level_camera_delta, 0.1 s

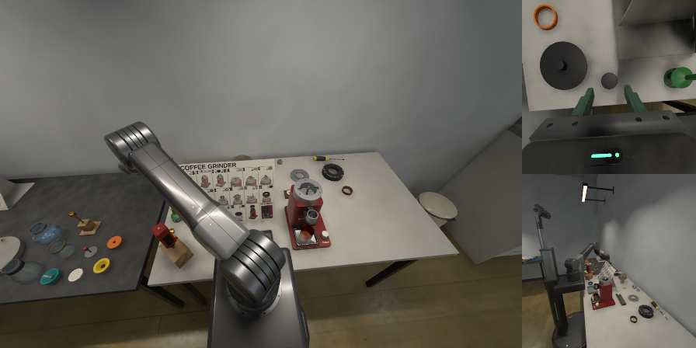R -438 739 636, 38 93 4, 9 0 -100, 55. Base. Camera 817, 0 73 69, 100 0 0

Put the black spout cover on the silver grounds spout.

R500500500 B500500500
